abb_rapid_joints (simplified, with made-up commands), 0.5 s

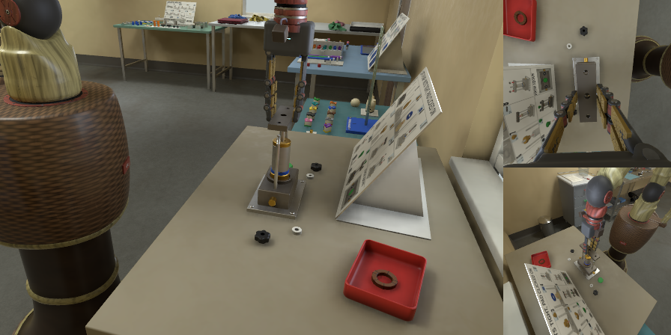R joints 14 14 30 88 0 48 -88, 592 -138 1013, 0 0 -100, -96 28 0, 39. Torso joints 256. Base. Camera 495 -913 1263, 4 89 -44, 100 -3 3
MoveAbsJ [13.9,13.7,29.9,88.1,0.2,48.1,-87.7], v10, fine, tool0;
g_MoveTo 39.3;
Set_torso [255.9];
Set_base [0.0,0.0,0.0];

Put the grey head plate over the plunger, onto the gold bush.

MoveAbsJ [14.0,14.4,30.4,88.1,0.2,46.8,-87.8], v30, fine, tool0;
g_MoveTo 28.4;
Set_base [0.1,-0.1,0.0];
